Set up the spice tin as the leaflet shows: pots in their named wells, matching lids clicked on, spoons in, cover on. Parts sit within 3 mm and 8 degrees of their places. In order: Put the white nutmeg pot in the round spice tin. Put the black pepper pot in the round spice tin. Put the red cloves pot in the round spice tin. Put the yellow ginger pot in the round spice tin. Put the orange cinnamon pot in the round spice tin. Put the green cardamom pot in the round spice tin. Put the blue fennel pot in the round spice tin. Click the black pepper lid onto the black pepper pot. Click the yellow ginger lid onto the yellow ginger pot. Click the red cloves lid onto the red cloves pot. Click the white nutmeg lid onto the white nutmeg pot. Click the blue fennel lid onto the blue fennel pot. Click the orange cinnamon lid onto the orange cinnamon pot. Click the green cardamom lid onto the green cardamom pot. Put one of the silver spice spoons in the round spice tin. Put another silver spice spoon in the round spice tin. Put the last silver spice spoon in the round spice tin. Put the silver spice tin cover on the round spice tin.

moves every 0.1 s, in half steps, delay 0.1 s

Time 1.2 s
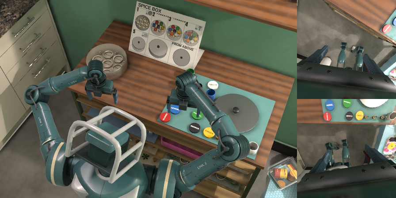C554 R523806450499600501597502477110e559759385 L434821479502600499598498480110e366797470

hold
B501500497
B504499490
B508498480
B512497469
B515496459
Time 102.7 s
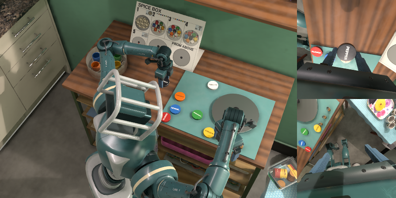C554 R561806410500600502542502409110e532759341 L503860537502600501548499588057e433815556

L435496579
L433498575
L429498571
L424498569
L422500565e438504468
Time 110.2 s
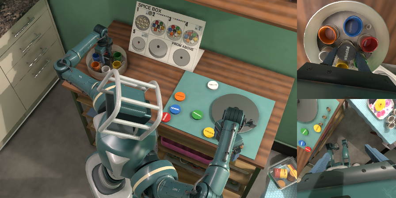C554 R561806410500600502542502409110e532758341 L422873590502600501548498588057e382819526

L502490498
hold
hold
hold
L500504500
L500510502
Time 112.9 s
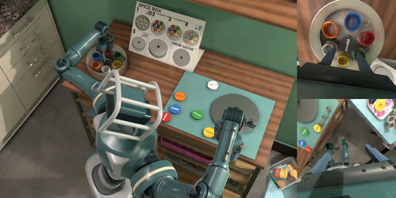C554 R561806410500600502542502409110e532759341 L426866588502600501548498588064e382818526

L587498458500500500504e517502521
L591502458e524498528
L592502462e530500534
L592500462
L591498458
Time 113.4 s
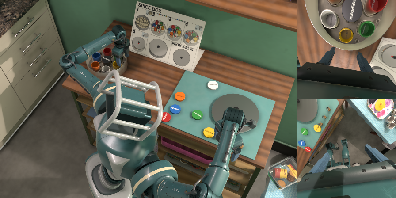C554 R561806410500600502542502409110e532759341 L453865576501600502548498588068e390818535

L591496456
L591496458
L591498458500500500503
L593500456
L591500452498500498496
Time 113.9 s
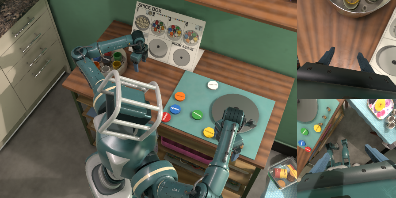C554 R561806410500600502542502409110e532759341 L475864565501600502548498588071e401817544

L584498444498500498497
L580500439
L576504437e570492527
L574504431e574490523
Re502496498 L571506425e580492521
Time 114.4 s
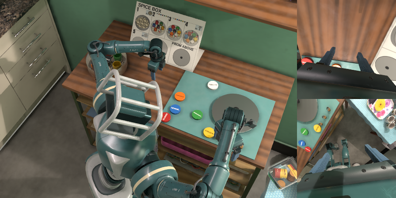C554 R561805410500600502542502409110e532758341 L499864548502600501548498588068e424816554

L571508423e585496514
L571508423
L567510425
L565510425
L563510424
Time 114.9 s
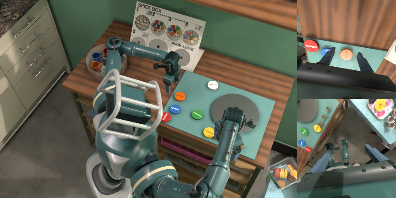C554 R561806410500600502542502409110e532758341 L516867529501600501548498588068e444815557

Re500502500 L561510422e593496488
L561508420
L561506420
L561506418
L561506418500500500504
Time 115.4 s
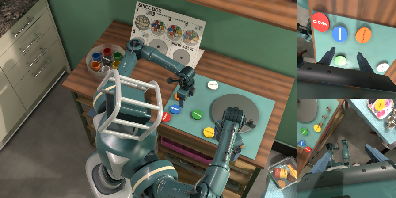C554 R561806410500600502542502409110e532758341 L534869505501600501548498588068e474816551

L561508420
L561510422
L559510420e578498445
L559508420
L557506422
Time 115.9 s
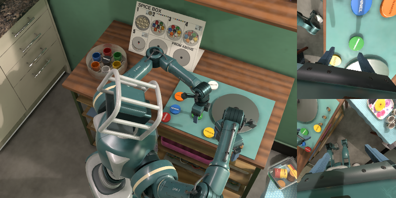C554 R561806410500600502542502409110e532758341 L549871485501600501547498588072e493816539

L549508431500502498503
L539514447
L528522464500500498495
L515524483
L506522496
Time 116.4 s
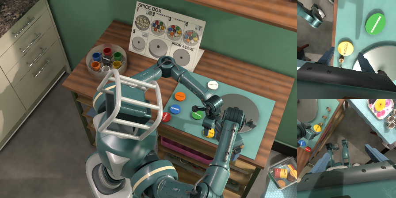C554 R561806410500600502542502409110e532758341 L560875471502600502548498588070e507818525

L500514500
hold
hold
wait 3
L500504500500500500503
L500512500500500500497
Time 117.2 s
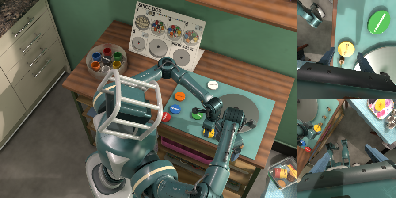C554 R561806410500600502542502409110e532758341 L560877471502600501548498588070e507820524

L500522498
L500530498
L500526498
L500516500
L500508500
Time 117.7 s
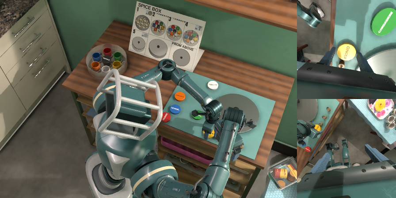C554 R561806410500600502542502409110e532758341 L560883470502600501548498588067e507823524

L500504500500500500503
hold
L500500500500500500497
hold
hold
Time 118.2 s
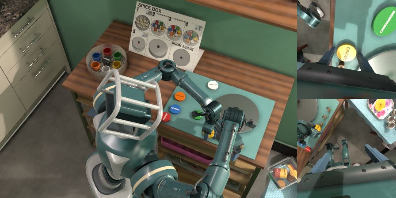C554 R561806410500600502542502409110e532758341 L560884470502600501548498588066e507823524

hold
L500500500500500500460
L500500500500500500460
L500500500500500500460
L500500500500500500490
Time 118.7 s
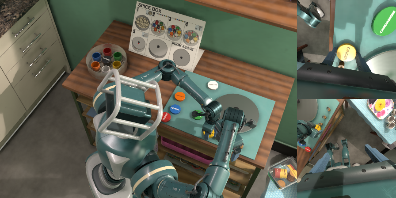C554 R561806410500600502542502409110e532758341 L560884470502600501548498588057e507823524

L500500500500500500490
L500500500500500500490
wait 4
L500490500
L502480500
L502466500
L502452502
L496438506
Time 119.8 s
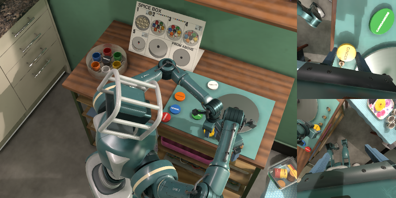C554 R561806410500600502542502409110e532758341 L560877470502600501548498588057e507819524

L489434517
L469448540
L450472563
L441488576
L439492578500500502500
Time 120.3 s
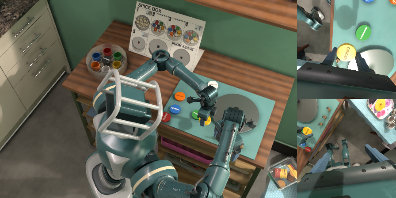C554 R561806410500600502542502409110e532758341 L553866481503600501548498588057e501814532

L439494578
L439496578
L437496580
L437498580
L437498578
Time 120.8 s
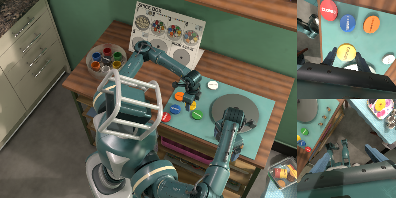C554 R561806410500600502542502409110e532758341 L534865504502600501548498588057e474815551

L437496578
L437496576
L437496576
L437496576
L435498575
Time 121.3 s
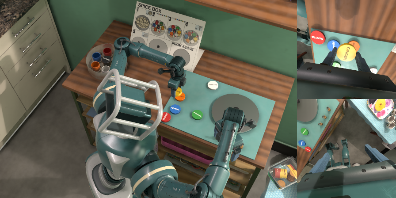C554 R561806410500600502542502409110e532758341 L517864525502600501548498588057e448815557

L433498573
L431496573
L429494573
L427496573
L425498571
